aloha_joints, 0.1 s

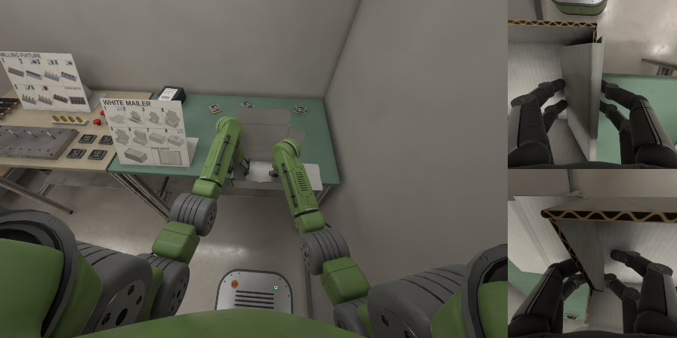R joints -16 -7 56 52 20 -101 -46, 578 -100 882, 32 -11 -94, -3 99 -12, 12, tips 19 6 140, 18 34 141, -18 7 140, -18 -8 140. L joints -9 7 54 38 43 -123 -38, 565 123 895, 0 0 -100, -2 100 0, 45, tips 18 13 146, 18 -48 147, -18 -48 146, -18 12 147. Torso joints 766. Base. Head 4 56. Camera 101 6 1601, 56 4 -83, 7 -100 0
[-0.153, 0.116, 0.948, 0.661, 0.744, -2.143, -0.657, 0.36, 0.018, 0.013, 0.146, 0.018, -0.048, 0.147, -0.018, -0.048, 0.146, -0.018, 0.012, 0.147, -0.287, -0.126, 0.971, 0.901, 0.349, -1.758, -0.797, 0.10, 0.019, 0.006, 0.140, 0.018, 0.034, 0.141, -0.018, 0.007, 0.140, -0.018, -0.008, 0.140, 0.766, 0.000, 0.000, 0.000, 0.069, 0.979]

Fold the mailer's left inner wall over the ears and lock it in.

[-0.153, 0.124, 0.942, 0.656, 0.741, -2.141, -0.657, 0.29, 0.018, 0.007, 0.144, 0.018, -0.041, 0.147, -0.018, -0.040, 0.146, -0.018, 0.005, 0.144, -0.292, -0.119, 0.948, 0.889, 0.325, -1.739, -0.804, 0.15, 0.019, 0.005, 0.140, 0.018, 0.040, 0.144, -0.018, 0.002, 0.138, -0.018, -0.002, 0.138, 0.766, 0.000, 0.000, 0.000, 0.068, 0.978]
